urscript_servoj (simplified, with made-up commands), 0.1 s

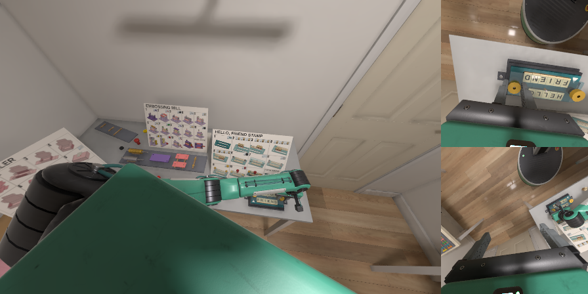R joints 48 77 -24 127 -83 114 -134, 406 -412 494, 0 0 -100, 0 100 0, 110. L joints 32 -7 -57 68 23 -92 74, 508 -118 56, 0 0 -100, -33 95 0, 27. Torso joints 842. Base. Head 29 52. Camera 121 33 826, 54 30 -78, 48 -88 0
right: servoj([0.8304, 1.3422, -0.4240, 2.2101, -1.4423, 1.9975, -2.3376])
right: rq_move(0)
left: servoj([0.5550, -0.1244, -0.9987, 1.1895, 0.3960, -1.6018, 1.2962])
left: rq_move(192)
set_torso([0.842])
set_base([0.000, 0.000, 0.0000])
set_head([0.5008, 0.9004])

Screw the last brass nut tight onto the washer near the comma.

left: servoj([0.5741, -0.1156, -1.0273, 1.1853, 0.4264, -1.5942, 1.1708])
left: rq_move(254)
set_base([0.000, 0.000, 0.0001])
